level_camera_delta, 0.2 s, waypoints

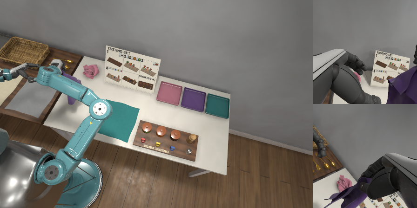R -455 828 598, -7 97 23, -5 -23 97, 0, tips 15 47 121, 21 57 125, 4 56 123. L -606 893 619, 88 47 -10, -13 4 -99, 66, tips 15 -7 124, 21 -87 126, 4 -87 126. Base. Camera 2051, 9 89 46, 100 -10 0

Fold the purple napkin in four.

R499497497484503501500t504516492i498482492m501496498 L496517488495497488503t500502500i500499500m500499500 B500500500
